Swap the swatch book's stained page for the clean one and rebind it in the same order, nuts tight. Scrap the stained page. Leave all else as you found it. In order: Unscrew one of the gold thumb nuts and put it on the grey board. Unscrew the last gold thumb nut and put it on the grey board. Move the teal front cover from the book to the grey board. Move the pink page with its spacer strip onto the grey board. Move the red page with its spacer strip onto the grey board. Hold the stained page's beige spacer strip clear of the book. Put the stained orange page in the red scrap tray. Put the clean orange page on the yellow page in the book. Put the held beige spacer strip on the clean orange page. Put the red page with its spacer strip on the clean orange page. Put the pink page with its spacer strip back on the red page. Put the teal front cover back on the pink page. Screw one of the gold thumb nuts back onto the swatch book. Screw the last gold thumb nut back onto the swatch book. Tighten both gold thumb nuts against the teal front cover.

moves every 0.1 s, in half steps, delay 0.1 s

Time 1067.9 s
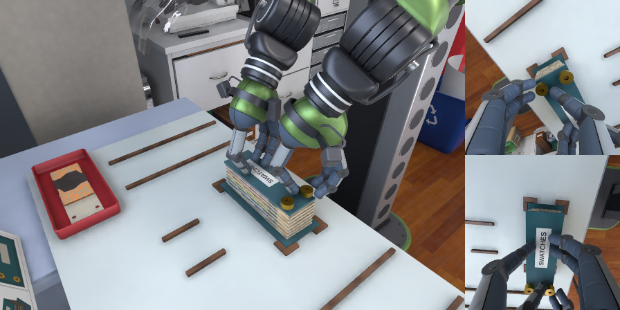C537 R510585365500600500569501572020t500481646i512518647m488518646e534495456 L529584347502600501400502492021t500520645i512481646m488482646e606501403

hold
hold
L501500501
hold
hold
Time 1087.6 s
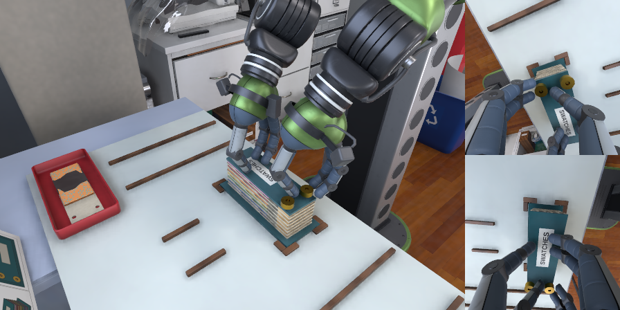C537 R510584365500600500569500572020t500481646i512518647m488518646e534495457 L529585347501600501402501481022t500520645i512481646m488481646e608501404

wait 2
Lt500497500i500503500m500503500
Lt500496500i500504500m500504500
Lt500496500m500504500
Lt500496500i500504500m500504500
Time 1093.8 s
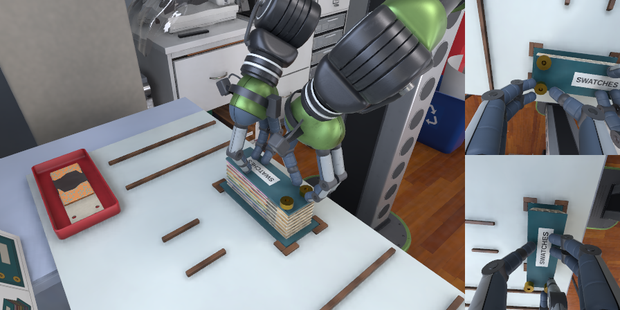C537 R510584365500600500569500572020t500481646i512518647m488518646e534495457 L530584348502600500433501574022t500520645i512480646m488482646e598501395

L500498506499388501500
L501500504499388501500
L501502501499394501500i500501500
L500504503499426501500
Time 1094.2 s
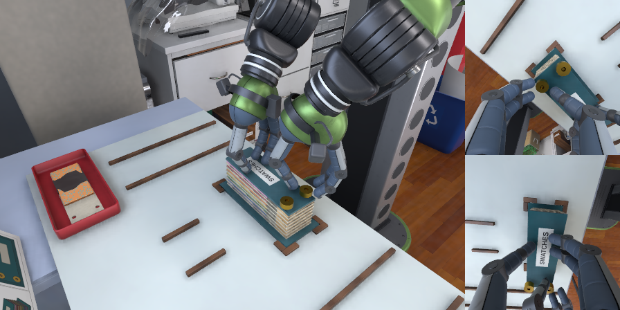C537 R510584365500600500569500572020t500481646i512518647m488518646e534495457 L530584349502600501401502513023t500520645i512480647m488481646e606501403

L499504501
hold
hold
hold
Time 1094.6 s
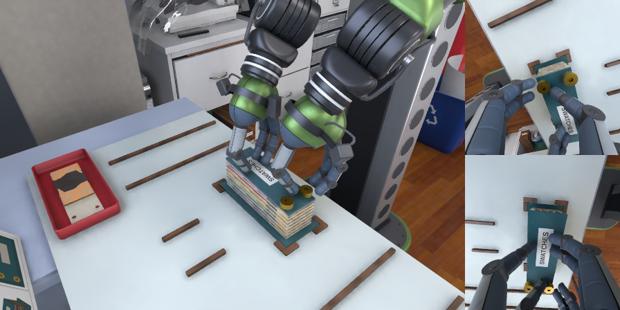C537 R510584365500600500569500572020t500481646i512518647m488518646e534495457 L530585349501600501402501481023t500520645i512480647m488481646e608501405

hold
Lt500496501i500506500m500504501
L500498500
Lt500495500i500506500m500505500
L501500501500498500500t500494500i500506500m500506500
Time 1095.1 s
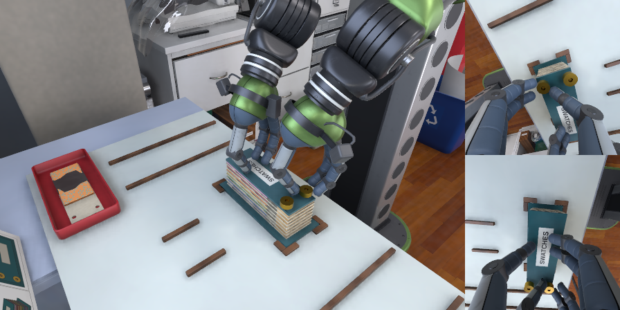C537 R510584365500600500569500572020t500481646i512518647m488518646e534495457 L530585349501600501402501481018t500518646i512484647m488483647e609501405

Lt500499499i500501499m500506499
Lt500496498i500504498m500502499
Lt500491496i500508497m500504498
Lt500486495i500511496m500506497
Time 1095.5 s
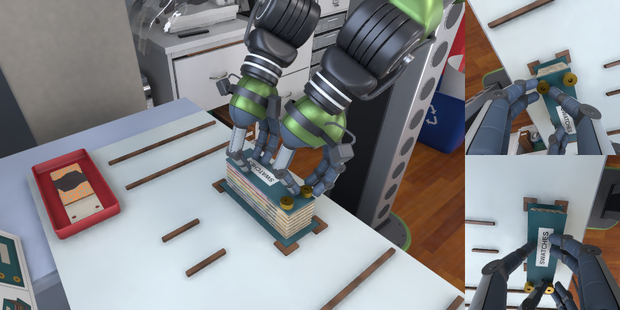C537 R510584365500600500569500572020t500481646i512518647m488518646e534495457 L530585349501600501402501480013t500517646i512485647m488489646e609501405

Lt500486495i500511496m500506497
Li500511496m500505498
Li500512496
L501498501500504500500t500490496
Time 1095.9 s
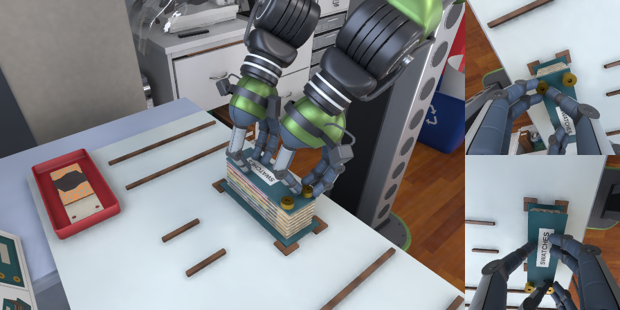C537 R510584365500600500569500572020t500481646i512518647m488518646e534495457 L529585349501600501402501480005t500513645i512486647m488495643e609501405

L501498501500518500500
L503498503499532501500
L503498503499542501500
L503498503500546500500
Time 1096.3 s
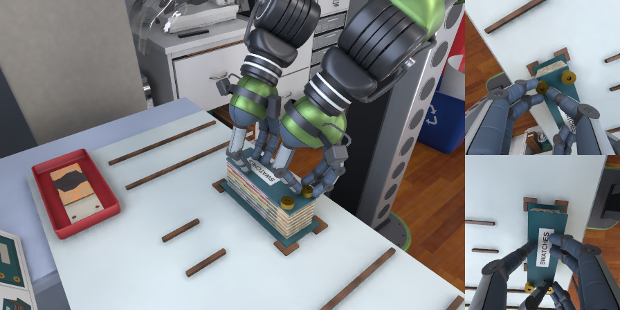C537 R510584365500600500569500572020t500481646i512518647m488518646e534495457 L530585349501600500400501492005t500513645i512486647m488496643e608501404

L503498500500548500500
L503498500500546500500
L503498500500532500500
hold
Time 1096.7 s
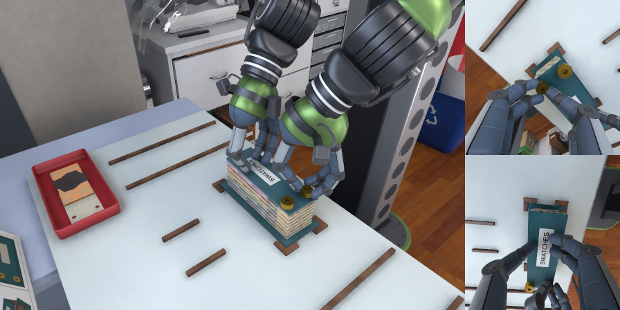C537 R510584365500600500569500572020t500481646i512518647m488518646e534495457 L530585349501600500402501520005t500513645i512486647m488496643e606501403

hold
hold
L501498501500516500500
L503498500500532500500
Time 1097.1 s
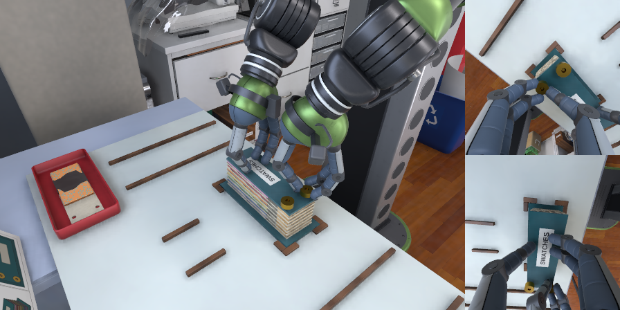C537 R510584365500600500569500572020t500481646i512518647m488518646e534495457 L530585349501600500403501524005t500513645i512486647m488496643e605501402

L503498500500544500500i500514494
L504498501500546500500
L504498501500548500500
L506498500500544500500
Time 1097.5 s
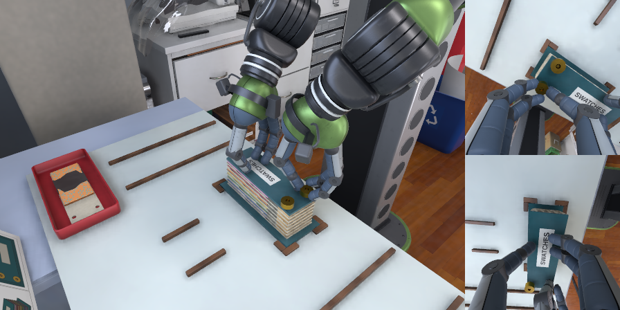C537 R510584365500600500569500572020t500481646i512518647m488518646e534495457 L530585349501600499412501548004t500513645i512486647m488497643e603501400

L503498500500530500500
L501498499500516500500
hold
hold
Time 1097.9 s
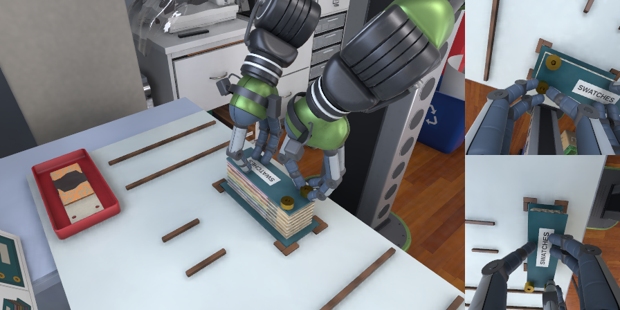C537 R510584365500600500569500572020t500481646i512518647m488518646e534495457 L531585349501600499422501563004t500513645i512486647m488497643e600501397

hold
Lt500484493i500518492m500504498
Lt500482492i500519492m500506497
hold
Li500520491m500503499
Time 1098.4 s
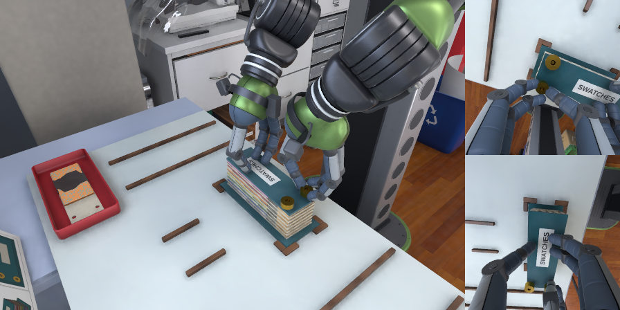C537 R510584365500600500569500572020t500481646i512518647m488518646e534495457 L531585349501600499422501563002t500512644i512486647m488500641e600501397

hold
hold
L501498499500512500500
L501498499500524500500
L503498497500534500500
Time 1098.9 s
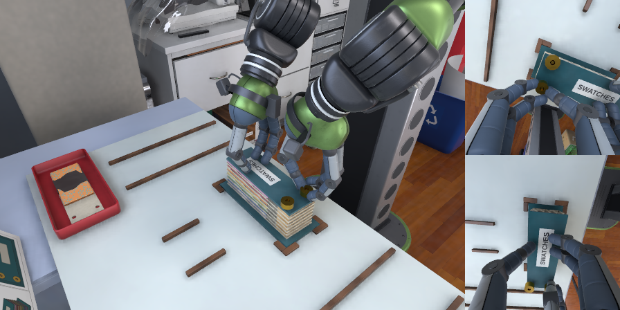C537 R510584365500600500569500572020t500481646i512518647m488518646e534495457 L530585349501600499424501564001t500512644i512486647m488501641e600501397

L503498497500536500500
L503498497500538500500
L501498499500536500500
L501498499500526500500
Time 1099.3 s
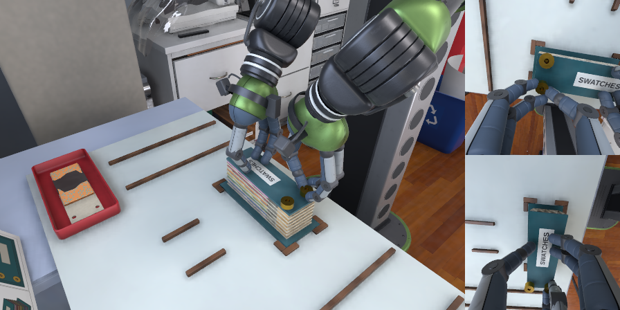C537 R510584365500600500569500572020t500481646i512518647m488518646e534495457 L531585348501600500439501579001t500512644i512486647m488502641e597501394

hold
hold
hold
hold
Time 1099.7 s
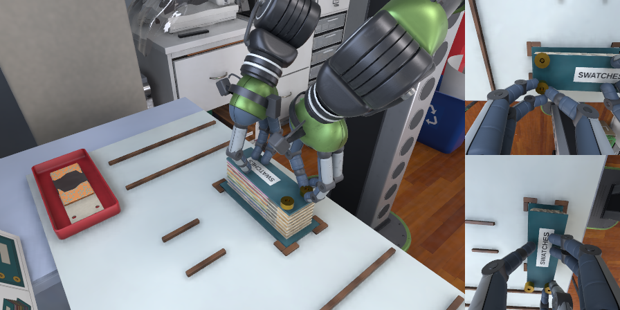C537 R510584365500600500569500572020t500481646i512518647m488518646e534495457 L531585348501600500448501586001t500512644i512486647m488502641e596501393

hold
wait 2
L501498499500516500500
L501498499500532500500
L501498496500542500500
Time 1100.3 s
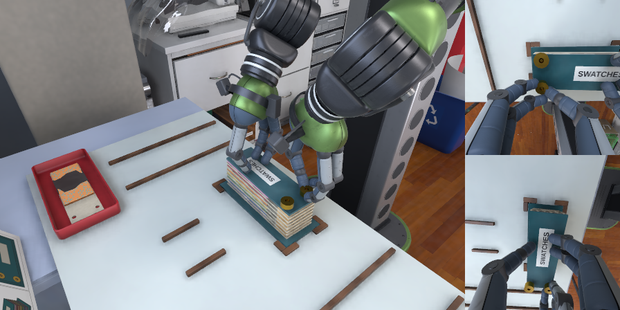C537 R510584365500600500569500572020t500481646i512518647m488518646e534495457 L531585348501600500453500588001t500512644i512486647m488502641e596500392

L501498496499546499500
L501498496499548499500
L500498497499546501500
L500498497500532500500t500484493i500521491
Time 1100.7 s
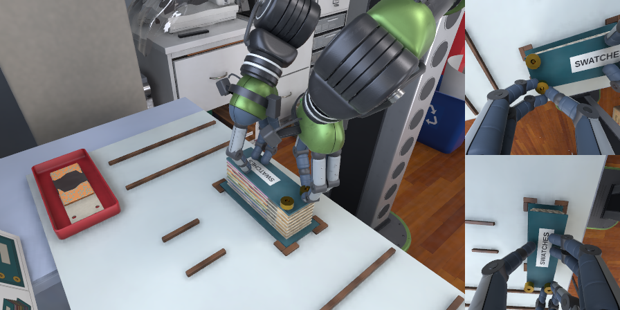C537 R510584365500600500569500572020t500481646i512518647m488518646e534495457 L531585348501600499479501598001t500512644i512486647m488502641e592500389

hold
hold
hold
Lt500488495i500516493
Lt500496498i500506498
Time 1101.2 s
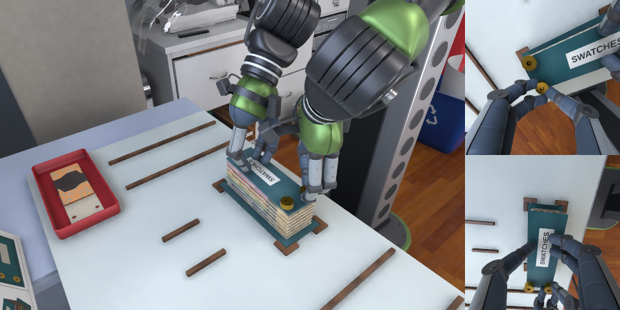C537 R510584365500600500569500572020t500481646i512518647m488518646e534495457 L531585348501600500489500599001t500512645i512486647m488502641e591499388

Lt500501500i500499500m500499500
Lt500502500i500498500m500498500
Lt500502500i500497500m500496501
Lt500503500i500496500m500494501
Lt500508500i500494500m500481504
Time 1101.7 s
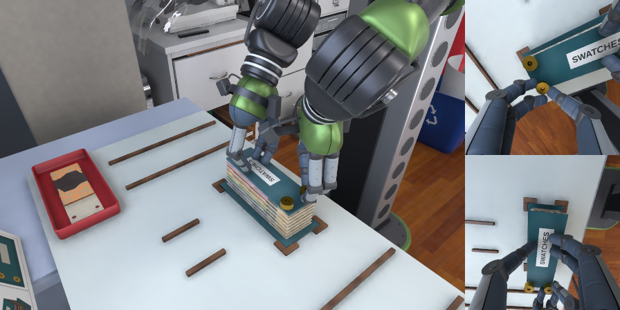C537 R510584365500600500569500572020t500481646i512518647m488518646e534495457 L531585347501600499489501599006t500516645i512484647m488501640e591499388

Lt500509500m500478505
Lt500505500m500484504
Li500499500m500493503
Lt500499500m500498501
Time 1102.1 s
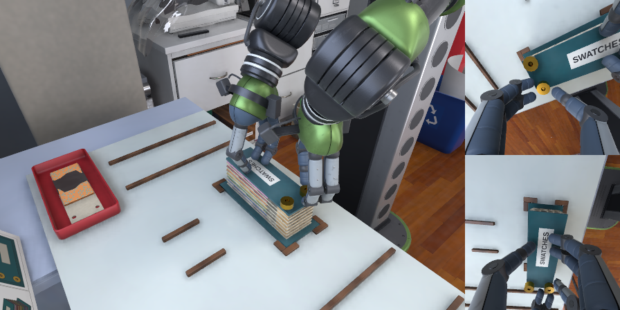C537 R510584365500600500569500572020t500481646i512518647m488518646e534495457 L531585347501600499489501599027t500524645i512478647m488481645e590499388

L501496504m500499501
L500494503499496501500
L500494503499478501500
L499494504500456500500
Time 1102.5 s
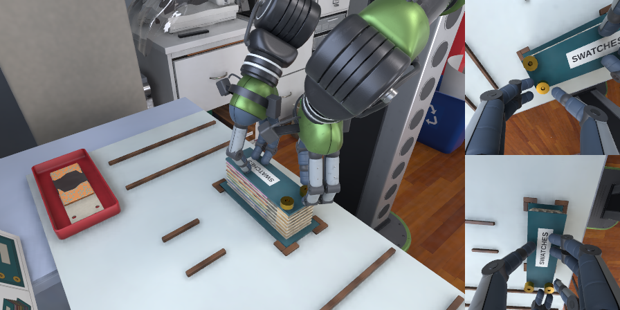C537 R510584365500600500569500572020t500481646i512518647m488518646e534495457 L531585347500600499489501599027t500523645i512478647m488479647e591499388

L500496506500440500500
L498498507500434500500
L498498507500434500500
L497500506500434500500
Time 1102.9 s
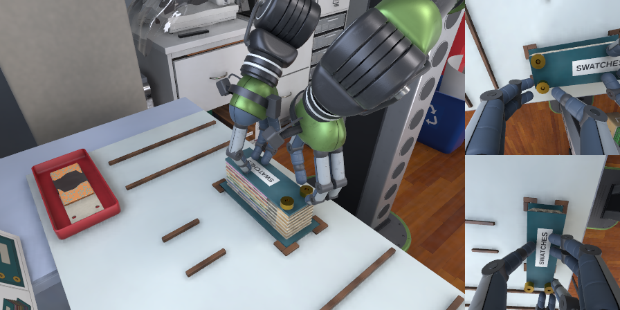C537 R510584365500600500569500572020t500481646i512518647m488518646e534495457 L531584348501600499459501591027t500523645i512478647m488478647e595500391

L499500504499436501500
L499500504499436501500
L499498504499434501500
L496498504499434501500
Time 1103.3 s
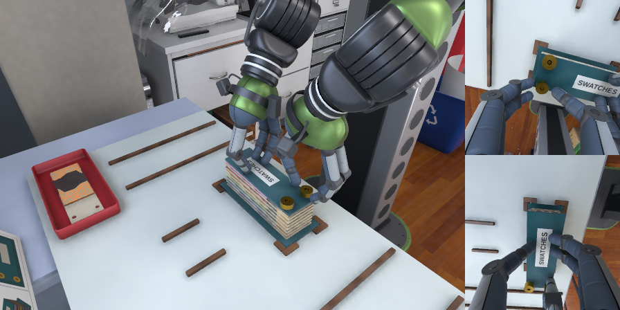C537 R510584365500600500569500572020t500481646i512518647m488518646e534495457 L530584348501600500426501567027t500523645i512478647m488478647e599501396

L496498504499434501500
L496498504499440501500
L497502503500458500500
L497504503
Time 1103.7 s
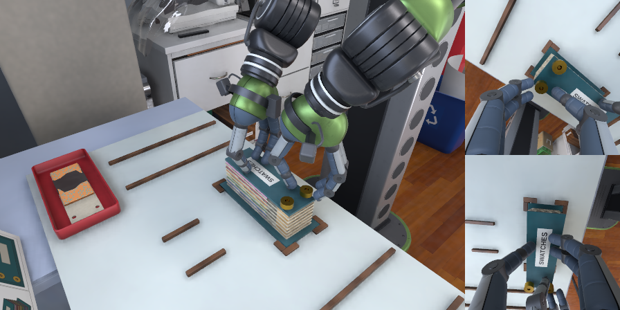C537 R510584365500600500569500572020t500481646i512518647m488518646e534495457 L530584349501600500406501533027t500523645i512478647m488478647e604501401

hold
hold
L501500501499500501500
hold
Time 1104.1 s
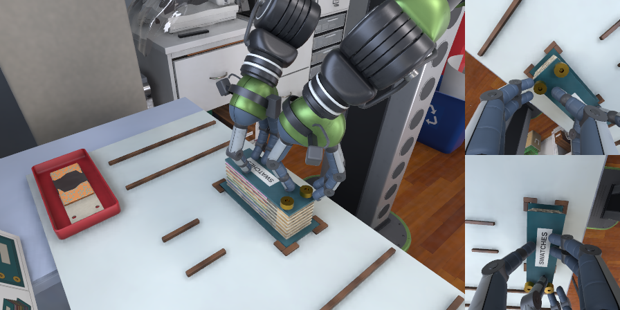C537 R510584365500600500569500572020t500481646i512518647m488518646e534495457 L529585349501600500403501524027t500523645i512478647m488478647e604501401

hold
hold
hold
hold
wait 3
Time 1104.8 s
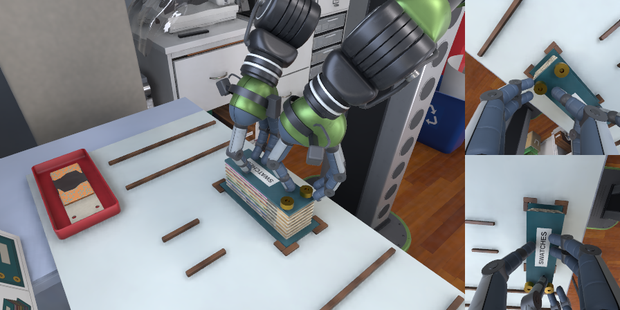C537 R510584365500600500569500572020t500481646i512518647m488518646e534495457 L529585348501600500403501524027t500523645i512478647m488478647e604501401

hold
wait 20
Li500502500m500501500
L500498503t500496501i500506500m500505500
L501498504
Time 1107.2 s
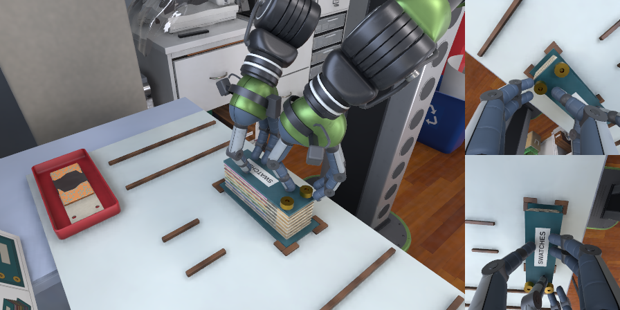C537 R510584365500600500569500572020t500481646i512518647m488518646e534495457 L529585348501600500403501524027t500523645i512479647m488479647e604501401

Lt500496500i500506500m500505500
Lt500494500i500507500m500505500
Lt500494500i500507500m500505500
Lt500495500i500507499m500505500
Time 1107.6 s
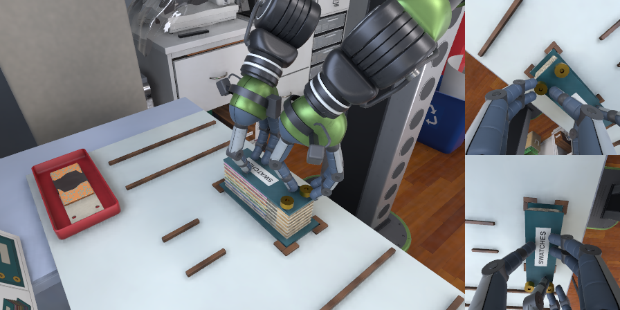C537 R510584365500600500569500572020t500481646i512518647m488518646e534495457 L529585349501600500403501524017t500518646i512484647m488484647e605501402

Lt500499500i500504499m500501500
Lt500492496i500509496m500506497
Lt500485493i500515494m500510495
Lt500488495i500512496m500508497
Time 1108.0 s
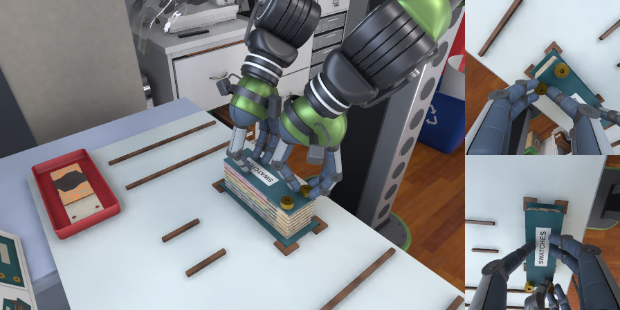C537 R510584365500600500569500572020t500481646i512518647m488518646e534495457 L529585349501600500403501524009t500514645i512487647m488489646e605501402

Lt500492497i500511496m500504499
Lt500491496i500513495m500504499
Lt500489495i500514494m500505498
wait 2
Lt500487494i500516493m500507497
Lt500483492i500519492m500509496
Lm500510496
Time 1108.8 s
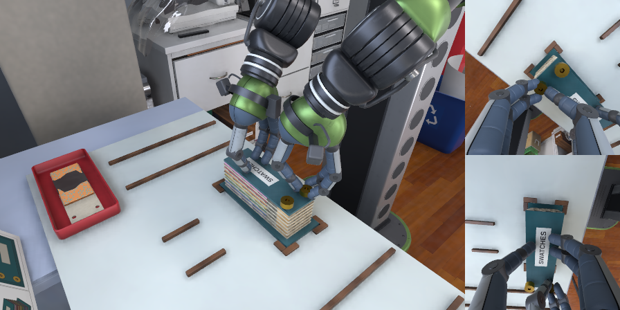C537 R510584365500600500569500572020t500481646i512518647m488518646e534495457 L529585349501600500403501524004t500511644i512488647m488493645e605501402

Lm500508497
Li500520491m500503499
Lt500485493m500498501
Lt500487494i500520491m500496502
Li500519491m500495502
Lt500488495i500519492
L501498501500502500500i500518492m500494503
L501498501500514500500t500489495
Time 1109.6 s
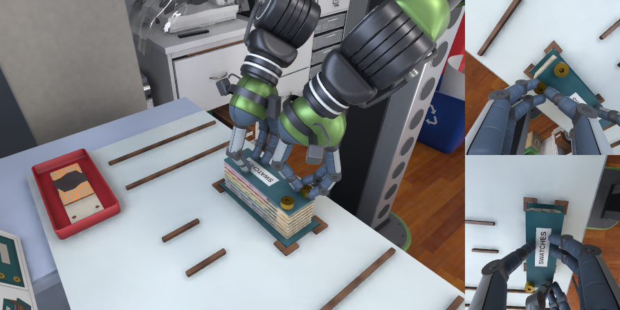C537 R510584365500600500569500572020t500481646i512518647m488518646e534495457 L529585349501600500403501524000t500510644i512487647m488499642e605501402

L501498501500530500500m500493503
L503498503500540500500t500487494i500520491m500494503
L504498501500542500500t500489495i500519491m500493503
L504498501500544500500t500488494i500521491m500494503
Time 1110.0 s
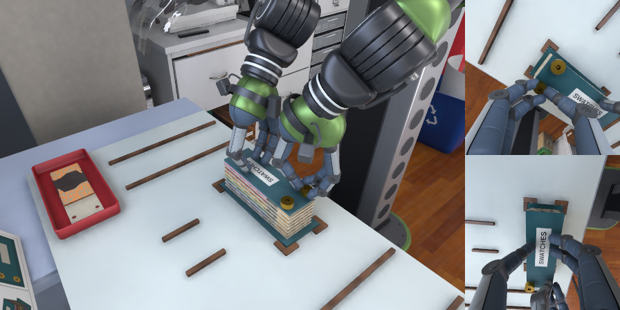C537 R510584365500600500569500572020t500481646i512518647m488518646e534495457 L529585349501600499409501540000t500510644i512486647m488499642e603501400

L503498503501542501500t500486494i500522490m500495503
L501498501501528501500t500486493i500523489
Lt500488494i500520491m500493503
L501498501500504500500t500492497i500516494m500491504
